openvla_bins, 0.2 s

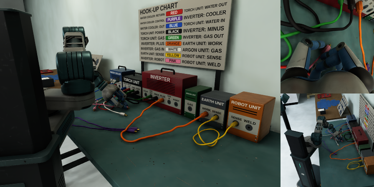R -91 72 1074, 73 67 15, -6 29 -96, 25, tips 0 -23 157, -12 0 129, 0 22 157, 23 0 97. Base. Camera 391, -2 -96 -28

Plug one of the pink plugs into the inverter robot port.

132 128 128 126 151 125 40 128 128 128 128 128 128 128 128 128 128 128 128 128 128 128
